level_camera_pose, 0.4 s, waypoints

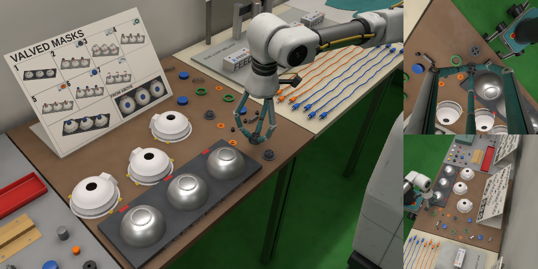R 146 650 726, 0 100 0, -50 1 -87, 20, tips 0 -14 199, 17 10 199, -13 8 199. Base. Camera 719, 0 67 74, 100 0 0
R537662431500600500450501413020t500500500i500500500m500500500 B500500500

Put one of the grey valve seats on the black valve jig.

R518656417500600500472500404005t500510496i486492495m514491495
